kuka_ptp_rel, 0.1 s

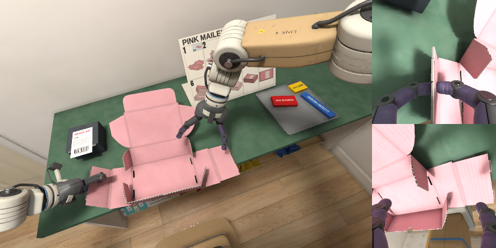R joints 93 19 -112 70 -62 30 -95, 424 -145 124, -20 33 -92, -51 -84 -19, 126, tips 0 -76 145, 0 75 146. L joints 57 52 -81 100 -40 -14 -140, 434 210 54, 34 -46 -82, 4 -86 50, 0, tips 0 10 129, 0 -5 128. Torso joints 554. Base. Camera 179 -48 610, 55 -12 -83, -31 -95 -7

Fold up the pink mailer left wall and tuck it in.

R: PTP_REL {A1 1.89, A2 -6.13, A3 -2.64, A4 -1.65, A5 -0.41, A6 -1.93, A7 -3.00}
